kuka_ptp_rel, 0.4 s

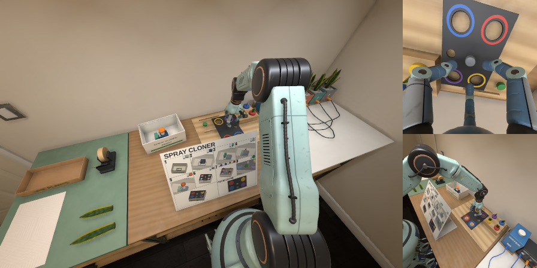R joints 18 43 81 2 49 -93, 576 -186 103, 6 -1 -100, 28 96 1, 54, tips 0 -35 146, 30 17 146, -30 17 146. Torso joints 322. Base. Head -18 50. Camera 41 186 709, 61 -20 -77, -31 -95 0

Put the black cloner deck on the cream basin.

PTP_REL {A1 -0.15, A2 2.49, A3 0.27, A4 0.08, A5 -2.75, A6 0.01}
GRIP(43.0)
SET_thumb({thumb_x 0.0, thumb_y 4.5, thumb_z -0.1})
SET_index({index_x -4.9, index_y -1.8, index_z -0.1})
SET_middle({middle_x 6.0, middle_y -2.6, middle_z 0.3})
